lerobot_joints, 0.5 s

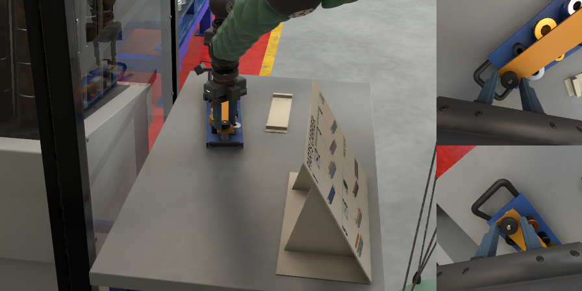R joints 53 46 -72 89 64 -80 -29, 800 -312 73, 0 0 -100, -94 35 0, 38. L joints 85 26 -121 93 -98 57 27, 750 65 74, -1 0 -100, -69 -72 0, 38. Torso joints 898. Base. Camera 564 1798 939, 10 -87 -47, -99 -12 1
{"right_j1.pos": 52.6, "right_j2.pos": 45.8, "right_j3.pos": -71.6, "right_j4.pos": 88.7, "right_j5.pos": 64.4, "right_j6.pos": -79.7, "right_j7.pos": -28.8, "right_grip.pos": 34, "left_j1.pos": 85.0, "left_j2.pos": 25.7, "left_j3.pos": -121.0, "left_j4.pos": 93.0, "left_j5.pos": -97.6, "left_j6.pos": 57.1, "left_j7.pos": 26.8, "left_grip.pos": 34, "t1.pos": 897.5, "forward.pos": 0.0, "left.pos": 0.0, "turn_left.pos": 0.0}

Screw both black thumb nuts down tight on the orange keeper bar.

{"right_j1.pos": 57.0, "right_j2.pos": 46.5, "right_j3.pos": -78.2, "right_j4.pos": 88.5, "right_j5.pos": 67.4, "right_j6.pos": -76.8, "right_j7.pos": -90.3, "right_grip.pos": 34, "left_j1.pos": 82.8, "left_j2.pos": 26.7, "left_j3.pos": -118.0, "left_j4.pos": 93.0, "left_j5.pos": -99.7, "left_j6.pos": 59.2, "left_j7.pos": 89.3, "left_grip.pos": 34, "t1.pos": 898.4, "forward.pos": 0.0, "left.pos": 0.0, "turn_left.pos": 0.0}
